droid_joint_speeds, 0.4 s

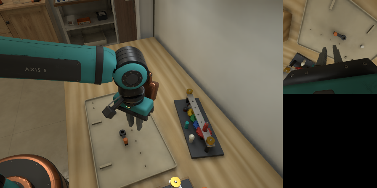R joints 0 5 100 0 75 -49, 700 -1 905, 0 0 -100, -76 65 0, 20. Camera 674 -363 1381, 10 72 -69, 98 -18 -4

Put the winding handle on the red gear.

[-0.02, -0.04, 0.08, 0.01, -0.02, -0.71, 0.81]
